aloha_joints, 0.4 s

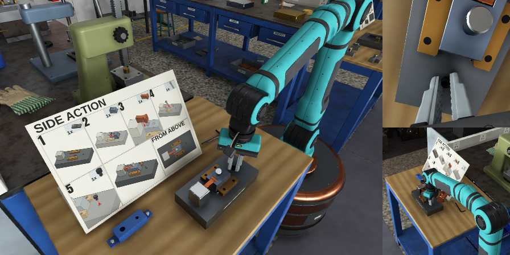R joints 24 2 107 -1 71 150, 610 -249 55, 1 -1 -100, 11 -99 1, 12. Base. Camera 1114 -205 603, -72 -27 -64, -36 93 3
[0.414, 0.036, 1.862, -0.010, 1.233, 2.624, 0.11, 0.000, 0.000, 0.000]

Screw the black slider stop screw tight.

[0.415, 0.038, 1.857, -0.005, 1.244, 2.855, 0.00, 0.000, 0.000, 0.000]
